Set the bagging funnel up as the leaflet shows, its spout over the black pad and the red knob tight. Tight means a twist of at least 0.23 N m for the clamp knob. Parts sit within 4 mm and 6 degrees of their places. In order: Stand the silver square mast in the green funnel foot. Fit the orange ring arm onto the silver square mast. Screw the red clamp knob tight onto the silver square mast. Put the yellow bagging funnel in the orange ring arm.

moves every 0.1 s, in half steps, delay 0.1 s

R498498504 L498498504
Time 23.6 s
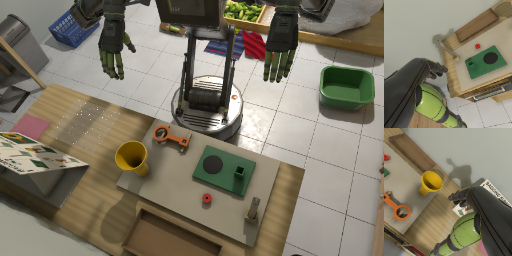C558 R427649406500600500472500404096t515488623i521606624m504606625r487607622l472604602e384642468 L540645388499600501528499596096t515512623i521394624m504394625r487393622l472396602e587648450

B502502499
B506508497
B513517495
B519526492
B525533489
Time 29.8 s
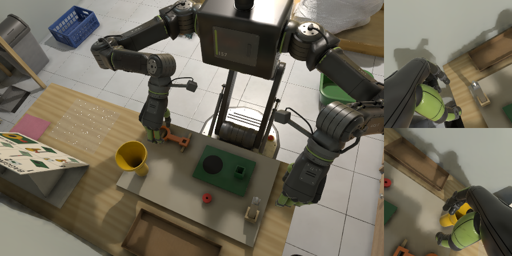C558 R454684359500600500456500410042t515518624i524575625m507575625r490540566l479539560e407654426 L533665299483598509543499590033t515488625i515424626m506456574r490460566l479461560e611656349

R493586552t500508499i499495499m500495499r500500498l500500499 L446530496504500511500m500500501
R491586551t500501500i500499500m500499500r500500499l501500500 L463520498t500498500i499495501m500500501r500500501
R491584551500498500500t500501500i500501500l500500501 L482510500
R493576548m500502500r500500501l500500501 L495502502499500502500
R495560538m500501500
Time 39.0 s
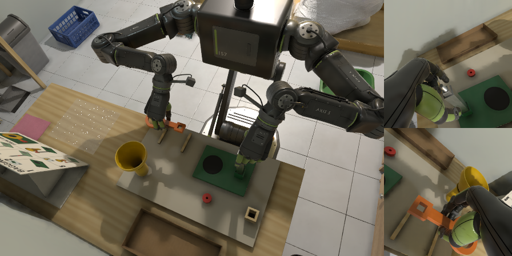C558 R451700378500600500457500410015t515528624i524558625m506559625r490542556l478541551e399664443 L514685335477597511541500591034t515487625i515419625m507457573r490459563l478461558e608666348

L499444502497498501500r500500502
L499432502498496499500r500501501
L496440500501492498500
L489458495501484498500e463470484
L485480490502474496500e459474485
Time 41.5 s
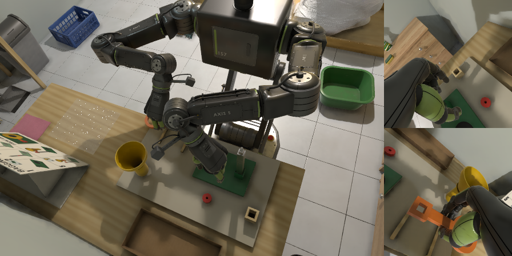C558 R451700378500600500457500410015t514529624i524558625m507559625r490542556l478541551e399664443 L489681319496600499420497559034t515487625i515420625m507457574r490460566l479461559e548630348

L480542486502466496500
L482560487500470496500
L486584491502478496500e453584506
L494598495501486498500e471588500
L501602498
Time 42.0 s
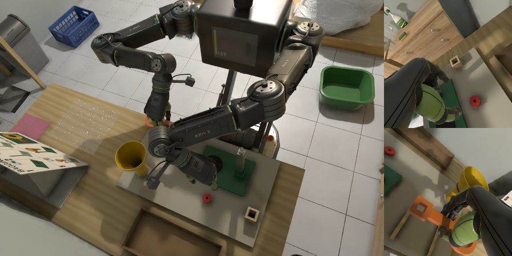C558 R451700378500600500457500410015t515529624i524558625m506559625r490542556l478541551e399664443 L484701316500600501406500535034t515487625i515420625m507457574r490460566l479461559e531646353

L504586502
L504566502e499552497
L504540502
L504518502
hold
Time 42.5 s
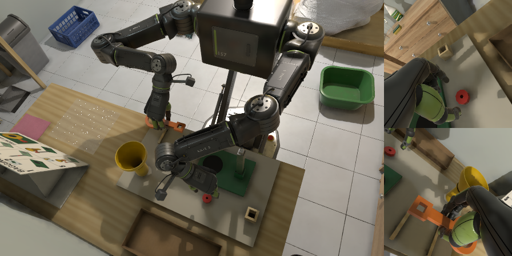C558 R451700378500600500457500410015t515529624i524558625m506559625r490542556l478541551e399664443 L484716316500600500406500535034t515487625i515420625m507457574r490460566l479461559e531657352

hold
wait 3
L504496500
hold
L504498500
hold
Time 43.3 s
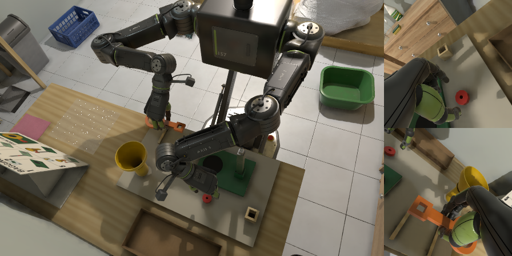C558 R451700378500600500457500410015t515529624i524558625m506559625r490542556l478541551e399664443 L484716316500600500406500535034t515487625i515420625m507457574r490460566l479461559e531657352

hold
Li500499500m500500501
Lt500506501i502492501m499499512
Lt500515501i505485501m498489532
Lt500521499i507479499m499461546
Lt500519498i506486499m501441538
Li505490498m502454519
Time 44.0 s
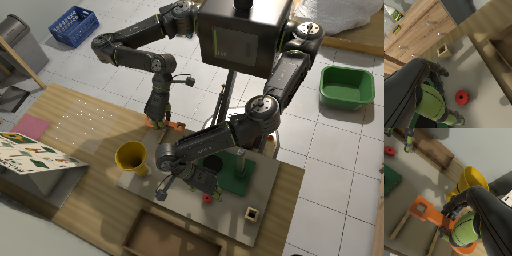C558 R451700378500600500457500410015t515529624i524558625m506559625r490542556l478541551e399664443 L484716316500600500406500535070t515504625i520401626m504436616r490460566l479461559e531657352

Li502495499m501470503
hold
hold
Lm500498500
hold
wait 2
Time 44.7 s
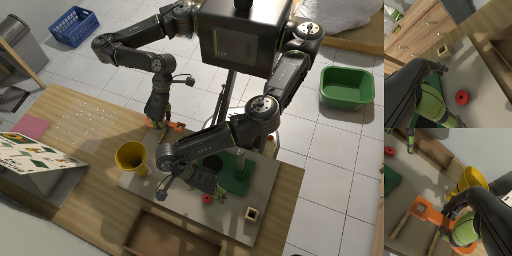C558 R451700378500600500457500410015t515529624i524558625m506559625r490542556l478541551e399664443 L484716316500600500406500535096t515512623i523394624m506394625r490460566l479461559e531657352

L503514504t500495501i500508501m500506500
L503530504t500489501i500515501m500512500
L503540504t500485501i500514501m500512500
L503540504t500487500i500512500m500512500
L504536502t500488500i500511500m500512500
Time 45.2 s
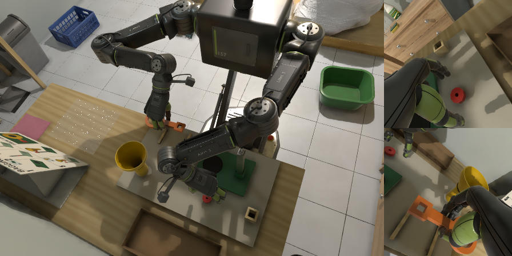C558 R451700378500600500457500410015t515529624i524558625m506559625r490542556l478541551e399664443 L484723316500600500406500535078t515500624i523409625m506405625r490460566l479461559e530660352

L504528502t500494500i500504500m500512500
L504514502t500493500i500505500m500505500e500520504
Lt500499500i501500500m501500500
Lt500494500i500504500m500501500
Lt500498500i500502500m500502500
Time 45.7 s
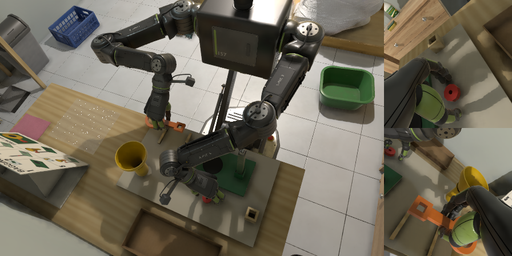C558 R451700378500600500457500410015t515529624i524558625m506559625r490542556l478541551e399664443 L484728316500600500406500535058t515490624i524417625m506416625r490460566l479461559e530665353

Lt500495500m500503500
L502498501t500496500i500505500m500505500
Lt500496500m500505500
Lt500496500i500505500m500505500
Lt500496500i500505500m500505500
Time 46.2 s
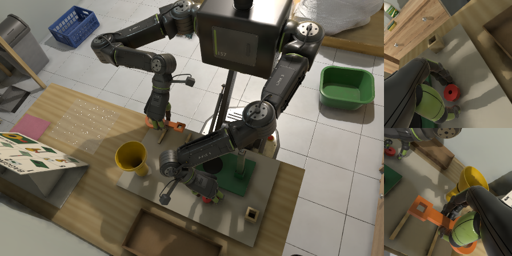C558 R451700378500600500457500410015t515529624i524558625m506559625r490542556l478541551e399664443 L484728316500600500406500535046t515484624i523423626m506422625r490460566l479461559e530665353

Li500505500m500505500
Lt500496500i500505500m500505500
Lt500496500i500505500m500505500
Lt500496500i500505500m500505500
Lt500496500i500506500m500505500
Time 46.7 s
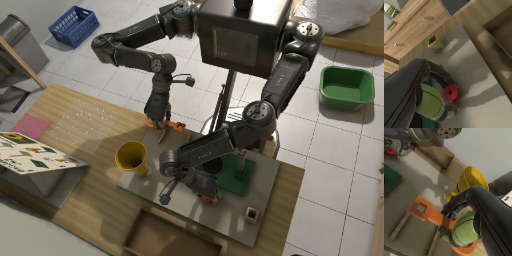C558 R451700378500600500457500410015t515529624i524558625m506559625r490542556l478541551e399664443 L484728316500600500406500535033t515478624i523430626m506429625r490460566l479461559e530665353

Lt500496500i500506500m500505500
Lt500501500i500501500m500505500
Lt500501500m500505500
Lt501493499i500504499m500502499
Lt501485497i499507498m500503498r500500497l500500498
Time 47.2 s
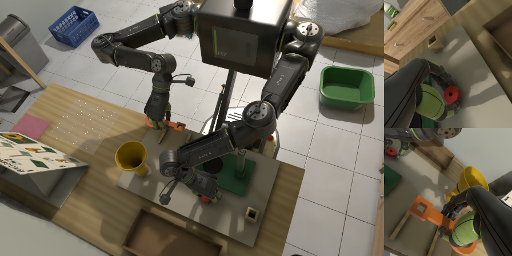C558 R451700378500600500457500410015t515529624i524558625m506559625r490542556l478541551e399664443 L484728316500600500406500535029t515479625i524433626m506435626r490460566l479461559e530665353

Lt501487497m500502498l501500497
Lm500504498r500500497
L504494502t501489497i499507498m500505498r500500497l501499497
L504472502r500500497
L504448500l500500498
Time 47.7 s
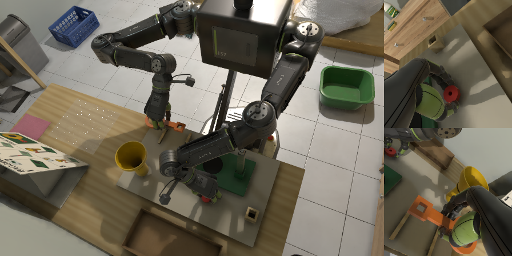C558 R451700378500600500457500410015t515529624i524558625m506559625r490542556l478541551e399664443 L484728316500600500406500535026t515476624i524434625m506434625r490460562l479461556e530665353

L510432498t501488497r500500497l500500498
L518424500500498500500e520454485
L528412498500496500500e527440484
R505494498 L535404497500496500500t501487497r500499498l500499498e533422487
R519482489 L539396497500496500500t501486497i499508498m500506498e530410492
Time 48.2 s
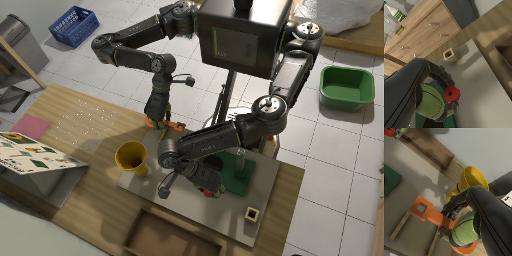C558 R451700378500600500457500410015t515529624i524558625m506559625r490542556l478541551e399664443 L488708316500600500406500533026t515476624i524434625m506434625r491460558l479460553e535654350

R538468476 L540396495500494500500t501484497i499509498m500507498e528408502
R556450462 L541394493r499499499l500499499e525404512
R569440453e544460404 L543394494503494499500e522410519
R576436448e550432409 L546398496503494499500r499499499e525418523
R578434449e558410421 L554402493500494500500e532424522
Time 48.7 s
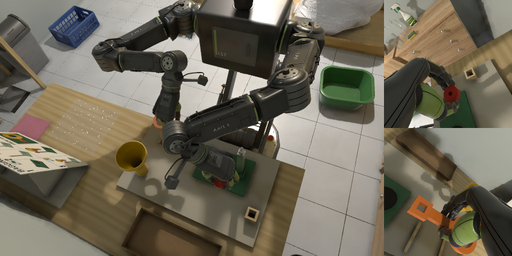C558 R463690369500600500457500410015t515529624i524558625m506559625r490542556l478541551e406658427 L498680314500600500404500529026t515475624i524435626m507434625r490458556l478459551e543629351

R578432449502500501500e562404435 L571416492500492500500e545434517
R576434448e568416442 L587434489500488500500e559446511
R578440444e574440442 L600458486500486500500e572464502
R583450442e580456445 L606478482500486500500e580480494
R586466441e585454452 L606492482501486498500e581492492
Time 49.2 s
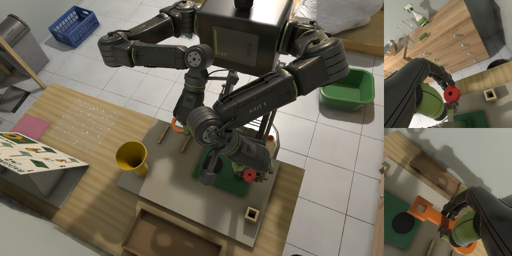C558 R484673354500600501457501410015t515529624i524558625m506559625r490542556l478541551e424636409 L520663310500600500402500519026t515475624i524435626m507434625r490458556l478459551e558612354

R581478441e584462458 L604496483501486498500e579496493
R565490452e570482465 L583498489500490500500e563500497
R549498468 L559498493500492500500e545502499
R522500486 L529498499t503484496m499507497r500499500
R504498497
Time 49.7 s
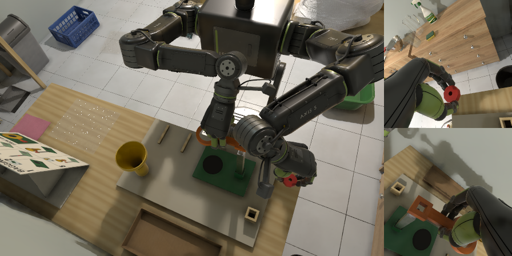C558 R502670341499600501457501410015t515529624i524558625m506559625r490542556l478541551e444629398 L542663306499600500400499510026t515475624i524435626m507434625r490458556l478459551e578611354

hold
hold
hold
hold
hold
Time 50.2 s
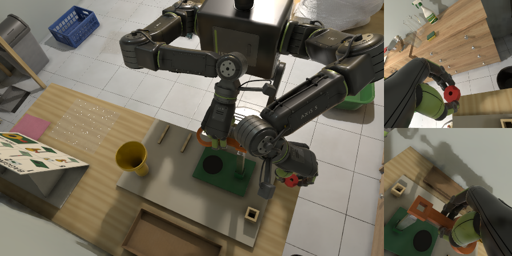C558 R502670340500600501457501410015t515529624i524558625m506559625r490542556l478541551e445629398 L542663306500600500400500510026t516475624i524435626m506435625r490457556l478459551e578611354

R500496504
hold
Lt500484496m500506498
hold
hold
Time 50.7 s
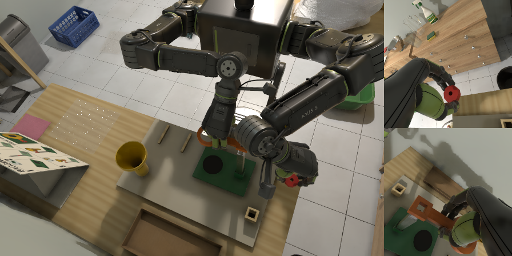C558 R502670340500600501457501410015t515529624i524558625m506559625r490542556l478541551e445629398 L542663306500600500400500510026t515475624i524435626m506435625r490457556l478459551e578611354

R496504503502502501500
R496512505503502504500
R495518506
R496518505
R496518503
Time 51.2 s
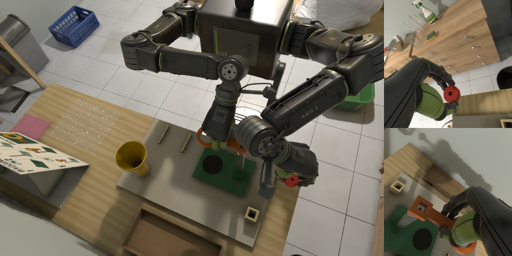C558 R501673341498600502456501410015t515529624i524558625m506559625r490542556l478541551e445630397 L542663306500600500400500510026t515475624i524435626m506435625r490457556l478459551e578611354

R498516504502500501500
R500508504
hold
hold
hold
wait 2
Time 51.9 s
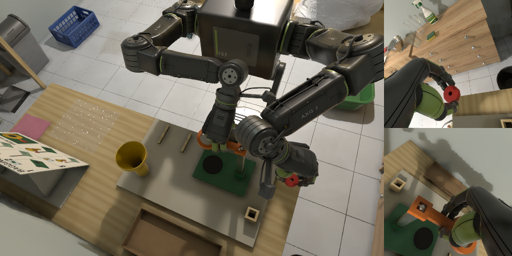C558 R501676341498600503456502410015t515529624i524558625m506559625r490542556l478541551e445632397 L542663306500600500400500510026t515475624i524435626m506435625r490457556l478459551e578611354

R496498503
hold
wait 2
R498496504497502501500
R500498504495502502500
R501500503493500501500
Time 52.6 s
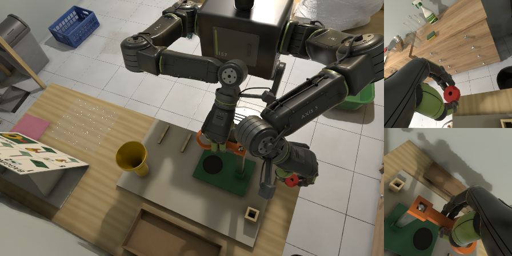C558 R501677341497600501456500410015t515529624i524558625m506559625r490542556l478541551e445631397 L542663306500600500400500510026t515475624i524435626m506434625r490457556l478459551e578611354

R501502503493500501500
R500506504 Lt503484496i498510497
R500510504497500501500
R498512504t501517495m500493497
R498512504
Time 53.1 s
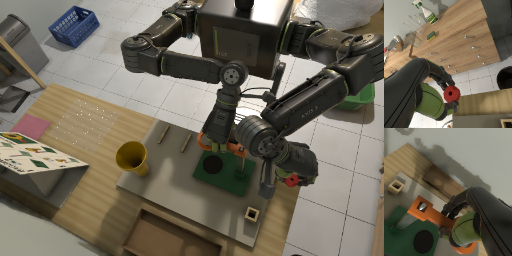C558 R501679341496600498456496410015t515529624i524558625m506559625r490542556l478541551e444632397 L542663306500600500400500510026t516475624i524435626m506435625r490457556l478459551e578611354

R498508504
hold
hold
R499496502
Rt502513497i498494499m500495498
Rt501504499i499498499m500498499 Lt501484496
